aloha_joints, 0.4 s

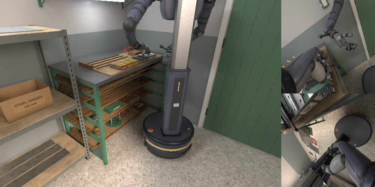R joints 30 10 -84 59 99 -77 39, 178 46 896, -97 21 8, -1 32 -95, 45, tips 15 17 124, 21 77 125, 4 77 125, -12 78 122, -27 80 109. L joints -48 28 3 110 97 -38 -89, 218 213 920, 16 -32 -93, -66 67 -35, 6, tips 18 -30 106, 18 -57 108, 6 -45 63, -10 -43 57, -22 -41 52. Torso joints 936. Base. Camera -1298 386 1314, 88 -6 -46, -7 -100 1
[-0.846, 0.492, 0.061, 1.928, 1.693, -0.661, -1.555, 0.06, 0.018, -0.030, 0.106, 0.018, -0.057, 0.108, 0.006, -0.045, 0.063, -0.010, -0.043, 0.057, -0.022, -0.041, 0.052, 0.521, 0.173, -1.474, 1.029, 1.727, -1.342, 0.686, 0.47, 0.015, 0.017, 0.124, 0.021, 0.077, 0.125, 0.004, 0.077, 0.125, -0.012, 0.078, 0.122, -0.027, 0.080, 0.109, 0.936, 0.000, 0.000, 0.000]

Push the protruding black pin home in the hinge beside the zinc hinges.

[-0.935, 0.349, -0.030, 2.045, 1.425, -0.416, -1.513, 0.15, 0.017, -0.026, 0.106, 0.017, -0.068, 0.108, 0.006, -0.043, 0.073, -0.010, -0.041, 0.064, -0.021, -0.040, 0.057, 0.522, 0.170, -1.474, 1.025, 1.727, -1.343, 0.686, 0.47, 0.015, 0.016, 0.124, 0.021, 0.078, 0.126, 0.004, 0.076, 0.125, -0.012, 0.077, 0.122, -0.027, 0.080, 0.109, 0.936, 0.000, 0.000, -0.001]
